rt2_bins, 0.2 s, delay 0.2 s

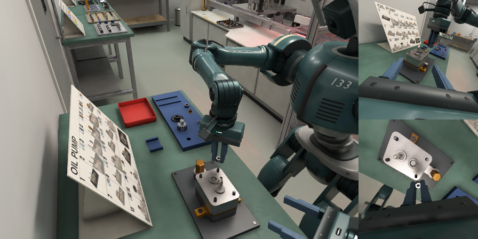R 436 4 136, 1 1 -100, 70 -71 0, 12. L 395 220 137, 45 -88 -13, -89 -45 -1, 75. Base. Camera 725 446 631, -29 -76 -57, -93 37 -2

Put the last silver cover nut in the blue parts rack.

0 117 84 131 128 128 44 240 128 128 128 128 128 128 81 128 128 128
